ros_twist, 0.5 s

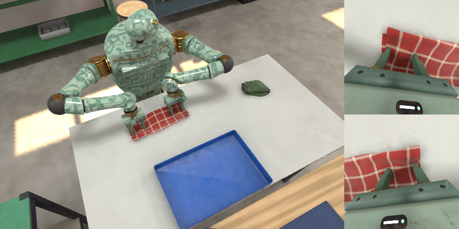R 447 -171 16, 26 1 -97, 8 -100 1, 58. L 428 75 16, 26 2 -96, 7 -100 -1, 58. Base. Camera 1066 -213 992, -53 21 -82, 42 91 -4

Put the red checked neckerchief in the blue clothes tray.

right_twist: {linear: {x: -0.001, y: 0.019, z: 0.000}, angular: {x: 0.01, y: 0.00, z: 0.00}}
right_gripper: {position: 0.038}
left_twist: {linear: {x: 0.002, y: -0.019, z: 0.002}, angular: {x: 0.00, y: -0.01, z: 0.00}}
left_gripper: {position: 0.038}
cmd_vel: {linear: {x: 0.000, y: 0.000}, angular: {z: 0.000}}
